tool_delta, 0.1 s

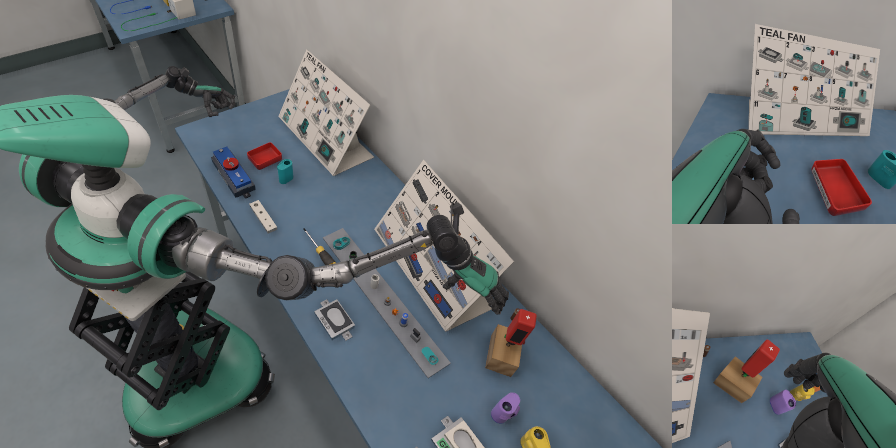R 328 930 559, 0 100 -1, 95 -1 -33, 96, tips 15 -12 123, 21 105 124, 4 106 125, -12 106 122, -29 104 102. L -406 1096 1433, 48 68 -56, -76 0 -65, 30, tips 16 -16 107, 16 -78 108, 6 -43 74, -10 -40 66, -22 -39 59. Base. Camera 1237, 1 77 63, 100 -1 0

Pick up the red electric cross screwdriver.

R500501501500500500499t500500499i500500500m500500500r500500500l500500500 L501499500500500500501t500500500i500500500m500500500r500500499l500500500 B532456498
